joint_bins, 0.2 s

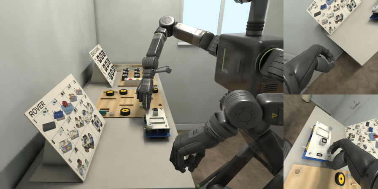R joints 117 47 -140 114 105 -19 -14, 415 -151 93, 1 0 -100, 44 90 0, 30, tips 15 24 124, 24 70 125, 7 69 125, -10 40 66, -21 39 60. L joints 116 85 -120 111 90 -47 0, 428 382 151, 0 0 -100, -91 42 0, 5, tips 15 -37 124, 24 -56 125, 6 -57 125, -10 -40 66, -22 -39 60. Torso joints 337. Base. Camera 641 809 551, -18 -91 -38, -98 20 0

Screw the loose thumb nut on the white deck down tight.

107 137 159 118 148 101 82 81 128 128 128 128 128 128 128 128 128 128 128 128 128 128 128 128 128 128 128 128 128 127 14 128 128 128 128 128 128 128 128 128 128 128 128 128 128 128 128 128 128 128
